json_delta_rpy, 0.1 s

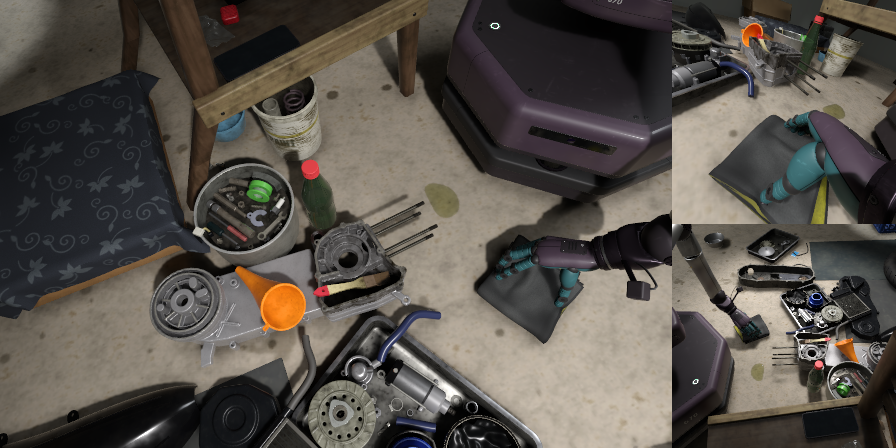R 463 33 29, 38 -14 -92, -10 -99 11, 96, tips 15 -13 123, 21 105 124, 4 106 125, -12 107 122, -28 105 102. Camera 801 -151 840, -37 -24 -90, -39 92 -9

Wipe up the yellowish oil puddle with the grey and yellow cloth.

{"arm": {"ring": {"ring_x": -0.6, "ring_y": 0.7, "ring_z": -1.0}}}
